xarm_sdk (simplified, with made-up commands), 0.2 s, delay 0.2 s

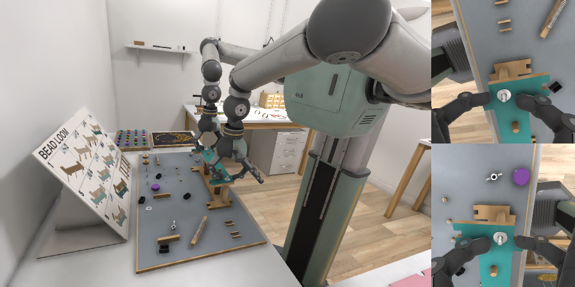R 376 -259 110, 0 1 -100, -100 2 0, 28, tips 0 -24 129, 23 97 134, 0 22 131, -23 99 133. L 409 -20 111, 0 0 -100, 93 -36 0, 28, tips 0 24 129, 23 -103 129, 0 -22 131, -23 -103 129. Camera 720 466 456, -43 -82 -37, -90 43 9
right.set_servo_cartesian([376.1, -259.1, 110.1, 179.8, 0.3, -91.1])
right.set_gripper_position(190)
right.move_thumb(0.0, -24.0, 129.1)
right.move_index(23.0, 96.7, 134.4)
right.move_middle(0.0, 21.9, 130.9)
right.move_ring(-23.0, 98.6, 132.8)
left.set_servo_cartesian([409.1, -19.9, 110.7, -179.9, 0.0, 68.9])
left.set_gripper_position(191)
left.move_thumb(0.0, 24.1, 129.2)
left.move_index(23.0, -102.6, 129.1)
left.move_middle(0.0, -21.9, 130.9)
left.move_ring(-23.0, -102.6, 129.2)

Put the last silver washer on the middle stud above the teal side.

right.set_servo_cartesian([376.4, -258.7, 113.6, 179.8, 0.3, -91.1])
right.set_gripper_position(192)
right.move_thumb(0.0, -24.2, 129.4)
right.move_index(23.0, 99.7, 131.2)
right.move_ring(-23.0, 102.4, 129.4)
left.set_servo_cartesian([408.7, -19.6, 115.9, -179.9, -0.1, 68.9])
left.set_gripper_position(189)
left.move_thumb(0.0, 24.3, 129.3)
left.move_index(23.0, -101.8, 129.5)
left.move_middle(0.0, -21.5, 130.8)
left.move_ring(-23.0, -101.8, 129.5)
